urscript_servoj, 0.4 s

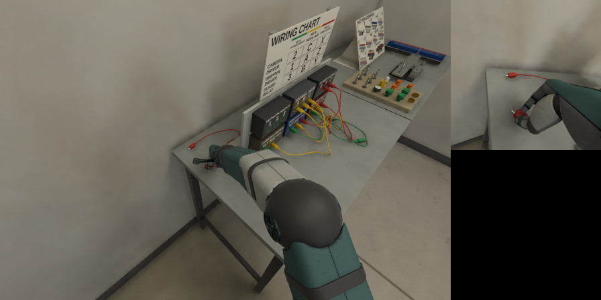R joints -72 50 82 8 28, 248 684 21, -23 19 -95, 64 77 0, 0, tips 15 35 124, 16 56 124, 7 45 63. Torso joints 598. Base. Head 53 49. Camera -12 236 697, 40 52 -75, 79 -61 0
servoj([-1.2613, 0.8719, 1.4225, 0.1393, 0.4843])
rq_move(254)
set_thumb([0.015, 0.035, 0.124])
set_index([0.016, 0.056, 0.124])
set_middle([0.007, 0.045, 0.063])
set_torso([0.598])
set_base([0.000, 0.000, 0.0000])
set_head([0.9184, 0.8491])

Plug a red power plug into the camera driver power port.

servoj([-1.2523, 0.8370, 1.5532, -0.0338, 0.7099])
rq_move(255)
set_thumb([0.017, 0.039, 0.122])
set_index([0.017, 0.051, 0.123])
set_base([0.000, 0.000, 0.0004])
